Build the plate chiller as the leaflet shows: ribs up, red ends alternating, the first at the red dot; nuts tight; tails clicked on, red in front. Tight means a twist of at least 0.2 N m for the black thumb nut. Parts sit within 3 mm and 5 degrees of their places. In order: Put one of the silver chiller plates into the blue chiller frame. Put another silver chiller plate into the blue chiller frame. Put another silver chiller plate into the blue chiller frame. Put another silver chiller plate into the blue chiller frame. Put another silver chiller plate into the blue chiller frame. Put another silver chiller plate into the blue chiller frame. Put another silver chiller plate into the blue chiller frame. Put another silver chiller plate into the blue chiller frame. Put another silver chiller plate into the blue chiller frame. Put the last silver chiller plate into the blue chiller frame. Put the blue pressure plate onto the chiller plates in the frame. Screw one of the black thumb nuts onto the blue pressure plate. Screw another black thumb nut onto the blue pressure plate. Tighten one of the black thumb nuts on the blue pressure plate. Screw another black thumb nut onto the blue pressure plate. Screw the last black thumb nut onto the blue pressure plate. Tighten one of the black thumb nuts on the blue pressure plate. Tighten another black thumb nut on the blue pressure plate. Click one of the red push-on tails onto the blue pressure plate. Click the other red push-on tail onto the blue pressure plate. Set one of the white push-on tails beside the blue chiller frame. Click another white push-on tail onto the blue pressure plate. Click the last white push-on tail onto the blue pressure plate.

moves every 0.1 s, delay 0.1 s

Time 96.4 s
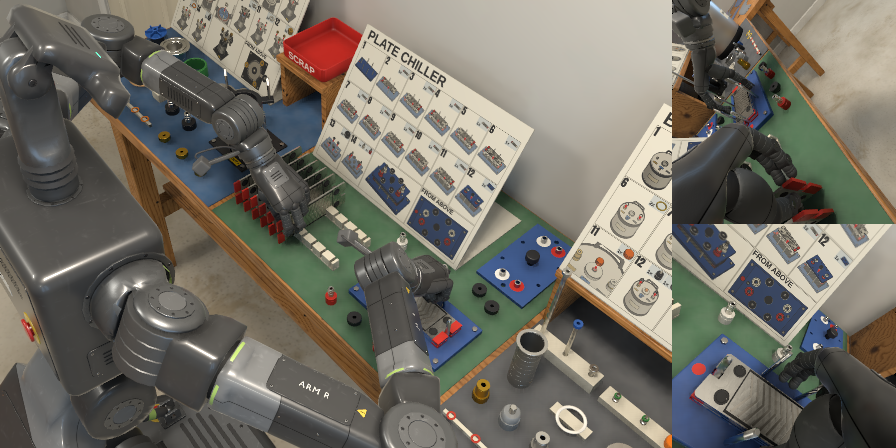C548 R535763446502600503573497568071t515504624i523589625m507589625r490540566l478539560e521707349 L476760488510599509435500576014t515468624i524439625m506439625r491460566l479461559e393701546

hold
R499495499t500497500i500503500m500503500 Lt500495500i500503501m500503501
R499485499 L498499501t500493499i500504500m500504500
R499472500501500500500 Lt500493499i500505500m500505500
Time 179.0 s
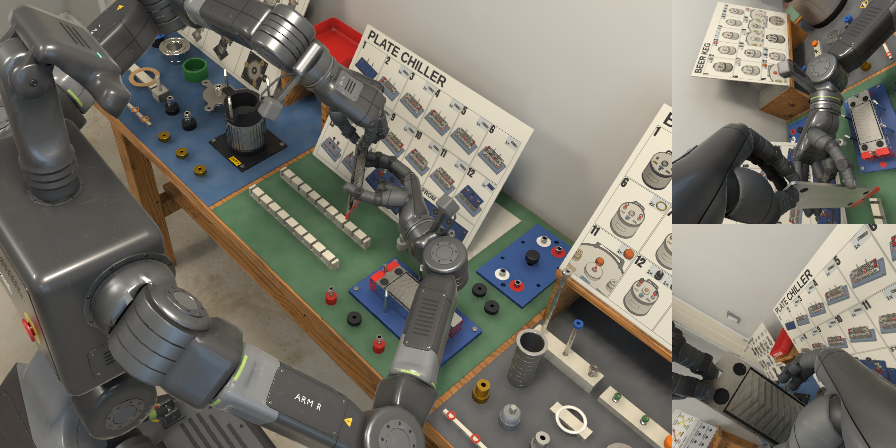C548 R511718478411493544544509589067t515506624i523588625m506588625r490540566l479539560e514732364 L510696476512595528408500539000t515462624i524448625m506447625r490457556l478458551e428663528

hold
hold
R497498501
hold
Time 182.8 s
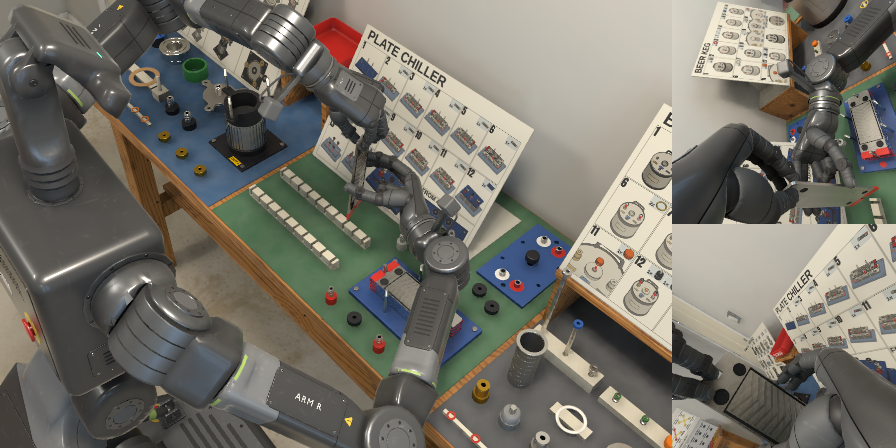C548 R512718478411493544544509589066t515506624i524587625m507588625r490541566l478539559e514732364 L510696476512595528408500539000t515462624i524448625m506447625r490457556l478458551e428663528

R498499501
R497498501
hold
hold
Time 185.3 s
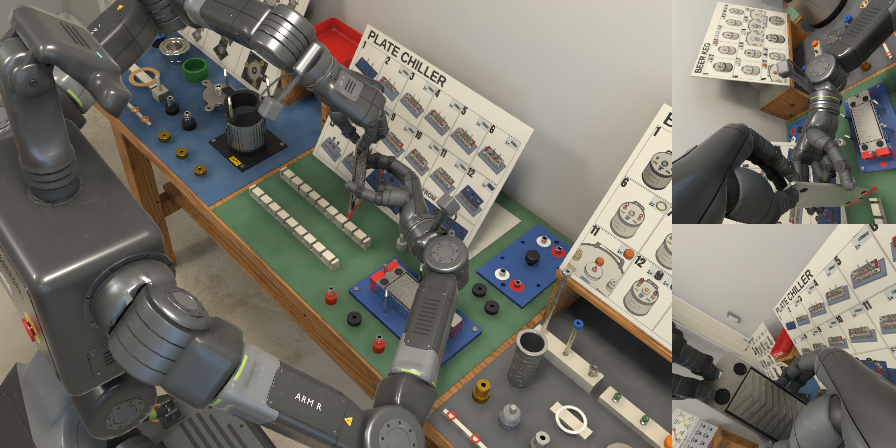C548 R511718478411493544544509589055t515511624i524580625m506580625r491540560l479539554e514732364 L510696476512595528408500539000t515462624i524448625m506447625r490457556l478458551e428663528

Rr499501497l500501498 L499497501t500494498i499503499m500503498
L499494501t499500500i500501500m500501500
L499488500t500501500i500499500m500499500
Rt500512499r500501498l500501499 L498480500t500501500i500498500m500498500
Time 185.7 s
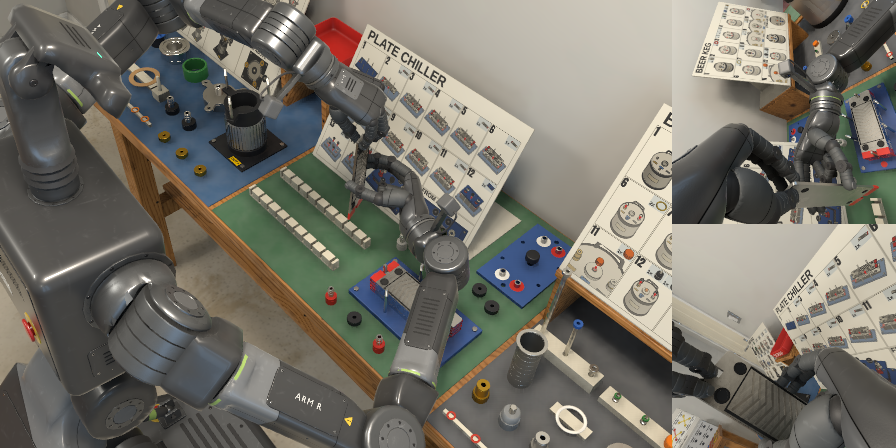C548 R511718478411493544544509589055t515511624i523580625m506580625r490541557l479540552e514732364 L510694476512595528408500539001t515463624i524447626m506447625r490457556l478458551e428663527

R500499498498500498500 L498477500t500502500i500497500m500497500
R502501495496501495500 L499478500t500506500i500492500m500493500r500501504l500501503
R504502492494502491500 L496485503t500504500i500493500r500501503
R506505489492502487500 L490494508499500500500m500495500r500502507l501502506
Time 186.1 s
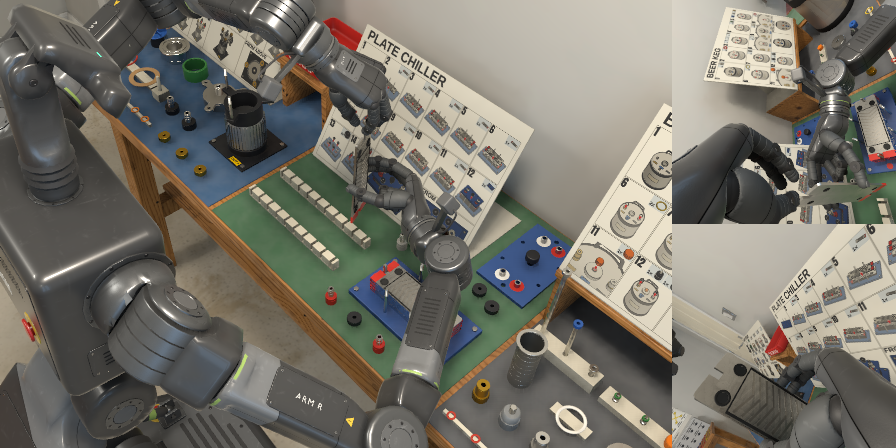C548 R513719477411501546546510588055t514511624i523580625m506581625r490542556l478541552e515729361 L510686476512595528408500539011t515467624i524441625m506441625r490458558l478459553e428659526

R508506487490502485500e510474483 L482501515498501501500r500501504l500501503
R508507487489503484500 L475504521497501502500
R508506487489503484500 L471505524497501502500r500500502l500500502e471508522
R507506487489503484500 L470506523497501502500
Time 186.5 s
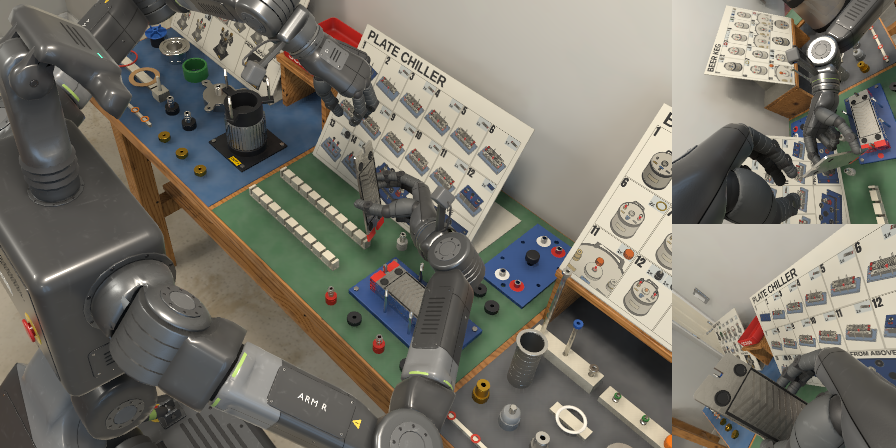C548 R517724471416527547551513585055t514511624i523580625m506581625r490542556l478541552e519718354 L501687484511596525408500540014t515468624i524439626m506439625r490459562l478460556e419662534

R507506487489503484500 L470506522496502502500r500500502
R508507486489503484500 L470506524496502502500r500500502l500500502
R508507487489503484500t503512499r500501500l500501499 L471506526496501502500
R508507488489503484500 L470507527496501502500
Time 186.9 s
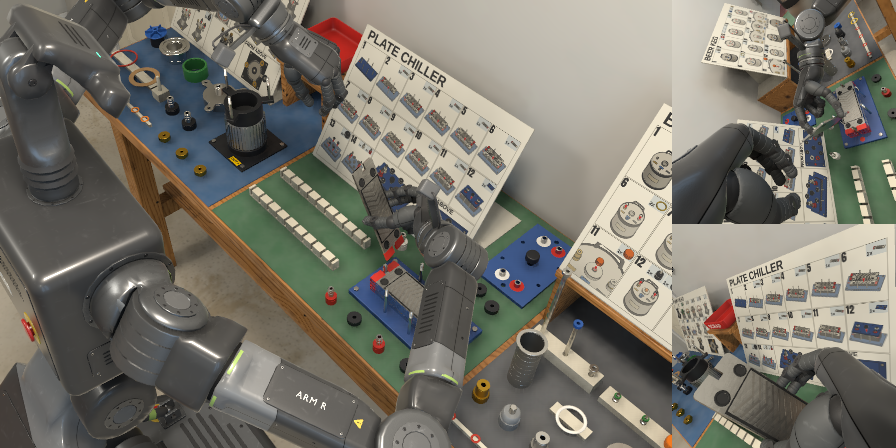C548 R521728466427552544558513580055t514511624i523580625m506581625r490542556l478541551e520710349 L490690493509598519409500542014t515468624i524439626m506439625r490459565l478460559e406668541

R507507488489503484500 L470507526497502502500r500501501
R507507487489503484500 L471508525497502502500
R506507487489503484500 L471508524496501502500e463510509
R507507487489503484500 L469507525496501502500e461509507
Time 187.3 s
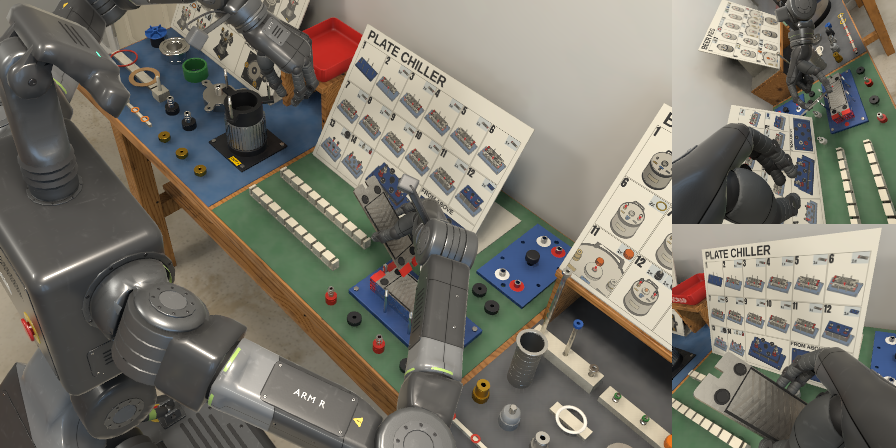C548 R525733460443573537565512575055t515511624i523580625m506581625r490543556l478542551e520704347 L478694504507599514410500544014t515468624i524439626m506439625r490460566l478460559e391673546

R506507488489503484500 L469506525497501502500
R506508488489503484500 L471506525497502502500
R506508488489503484500 L472507525496502502500
R507509487489503484500 L472507525496501502500
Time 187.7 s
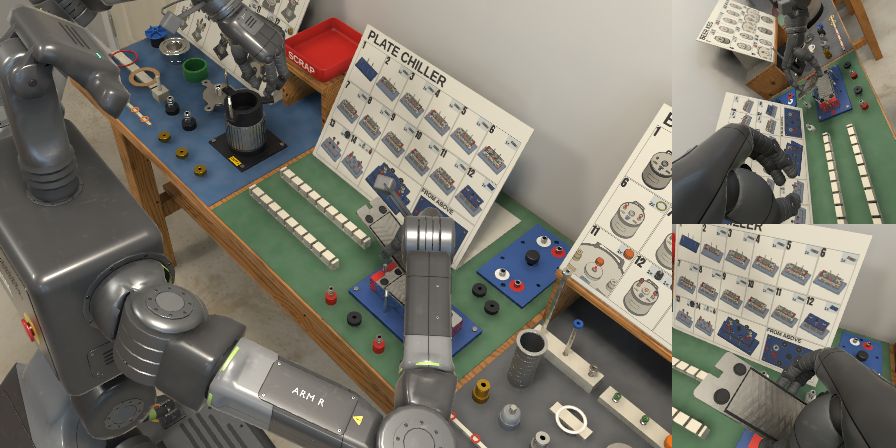C548 R528737455463589526570508571055t516511624i523580625m506581625r490543556l478542551e521702346 L466697514505599509411500546014t515468624i524439626m506439625r490460566l478460559e376678548

R507509487489503484500 L471507525496501503500
R507509488489503484500 L471506524497501502500
R507509489489503484500t500512499 L471506523497501502500
R505509489490502486500e502498506 L472506522497502502500
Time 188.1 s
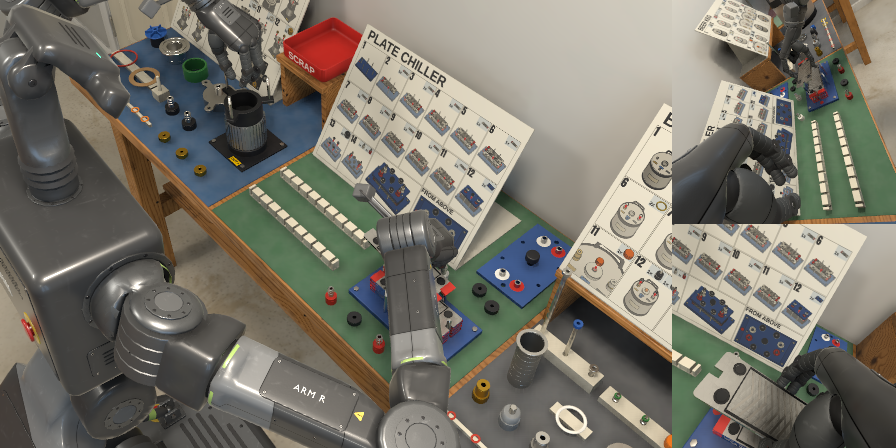C548 R532742449486598513575502567055t516511624i523580625m506581625r490543556l478542551e521701347 L454700524502600504412500547014t515468624i524439626m506439625r490460566l478460559e363682547

R503512491492502489500e502499505 L476508519497502502500
R502517493494502492500 L482511515498501501500
R501519496496501495500 L488512510499500501500
R502516497498500497500 L494509505499500501500
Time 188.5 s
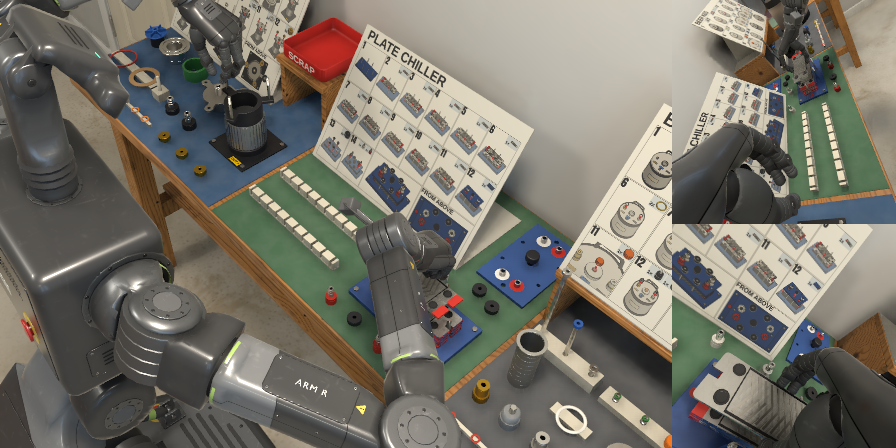C548 R534749446498600504576499565055t515511624i523580625m506581625r490543556l478542551e522703349 L446705531501600500413500549014t515468624i524439626m506439625r490460566l478460559e355685545

R501512498 L498507500
R501507498 L499504499
R500503499 L499502499
hold
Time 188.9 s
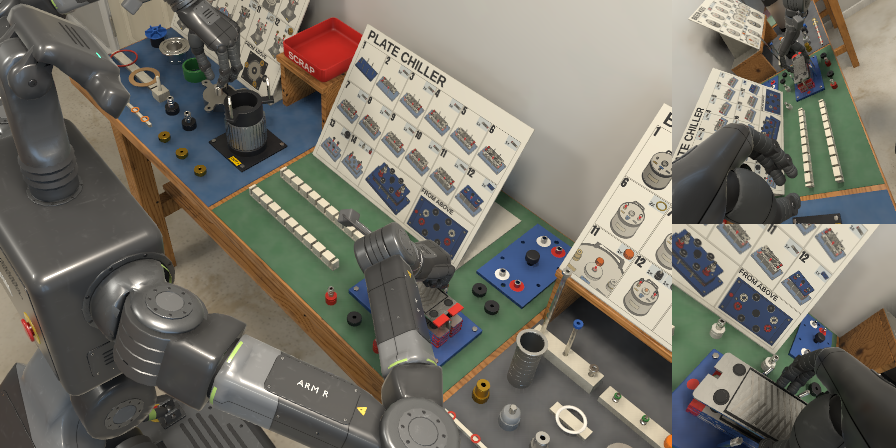C548 R535753446499600503576499565055t515511624i523580625m506581625r490543556l478542551e521704349 L445707531500600500413500549014t515468624i524439626m506439625r490460566l478460559e354685544

hold
hold
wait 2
R500498498 L501498498
hold
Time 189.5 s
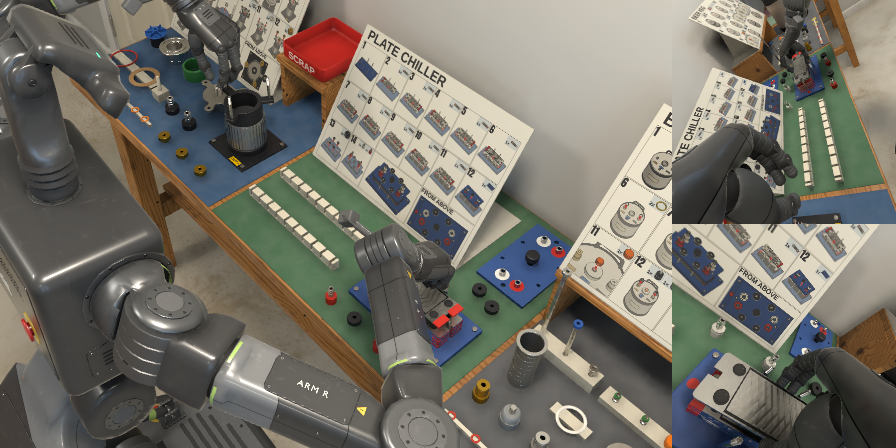C548 R535753446499600503576499565055t515511624i523580625m506581625r490543556l478542551e521704349 L446707531500600500413500549014t515468624i524439626m506439625r490460566l478460559e354685545

R500498499
hold
hold
R501499499502500502500
R502500499503500503500
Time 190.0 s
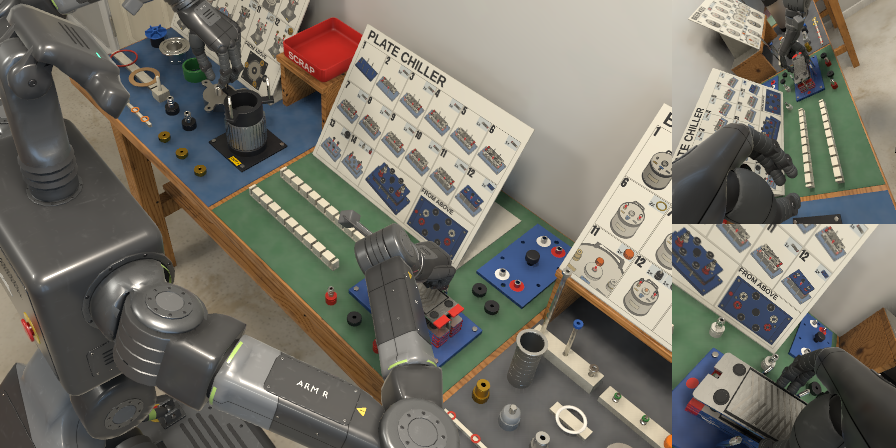C548 R535753446498600504576499565055t515511624i523580625m506581625r490543556l478542551e521704348 L446707531500600500413500549014t515468624i524439626m506439625r490460566l478460559e354685545

R501501498t499512499
R500501499
hold
R501501500
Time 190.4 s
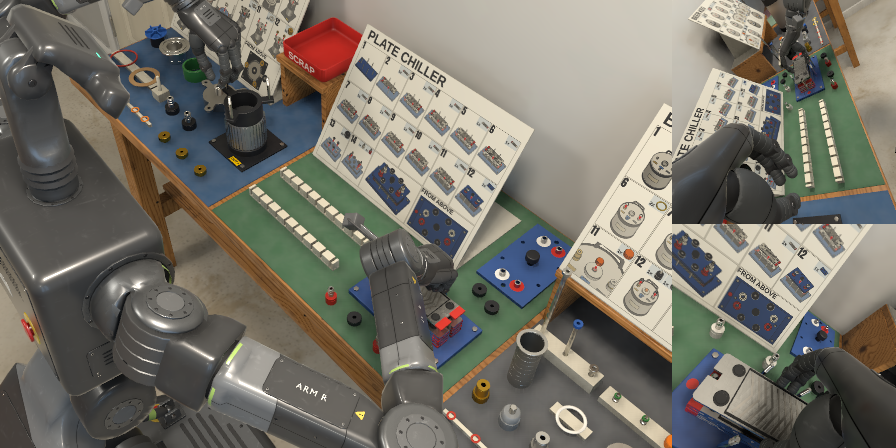C548 R535754445497600506576499565055t514511624i523580625m506581625r490543556l478542551e521704347 L446707531500600500413500549014t515468624i524439626m506439625r490460566l478460559e354685545

R500501499
hold
R498500499
R499501500
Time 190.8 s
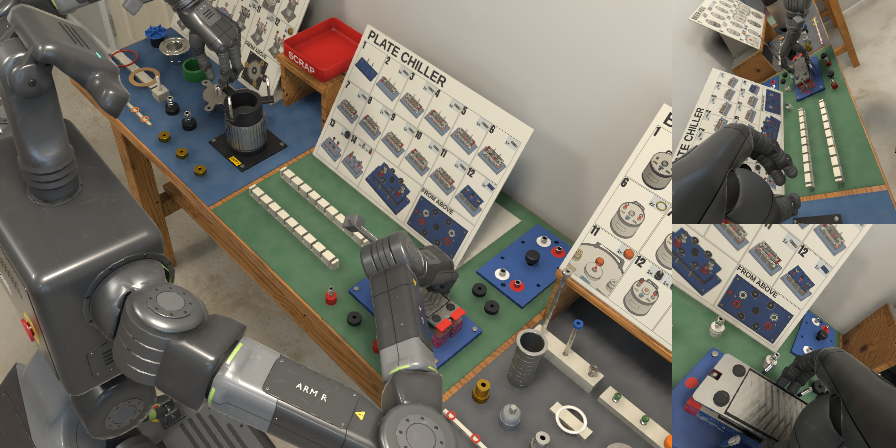C548 R536755445497600506576499565055t514511624i523580625m506581625r490543556l478542551e521705347 L446707531500600500413500549014t515468624i524439626m506439625r490460566l478460559e354685545

R499502500
R500502500t502512499
R500503500
R500504500
